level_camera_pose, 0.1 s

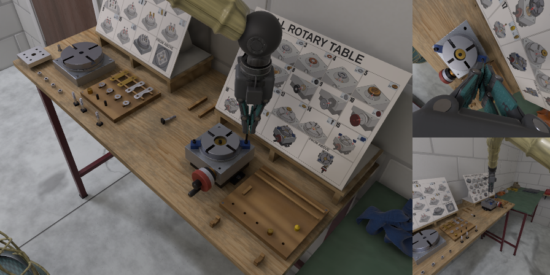R 103 611 652, 0 100 0, 100 0 -6, 4. Base. Camera 1650, 0 71 70, 100 0 0
R526653413500600500600500494004 B500500500

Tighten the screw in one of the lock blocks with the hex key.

R525653413500600500597500478000
